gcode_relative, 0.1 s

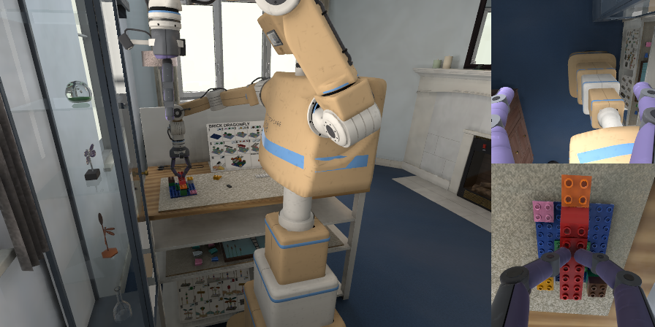R 390 -505 107, 1 0 -100, 100 7 1, 3, tips 0 -11 146, 0 9 145. L 397 183 545, 4 0 -100, 0 -100 0, 126, tips 0 75 146, 0 -74 147. Base. Camera 384 795 641, -22 -91 -35, -97 24 -1

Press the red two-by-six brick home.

T1 G91 G1 X-0.1 Y0.2 Z-2.6 A0.0 B0.0 C0.0 S4.1
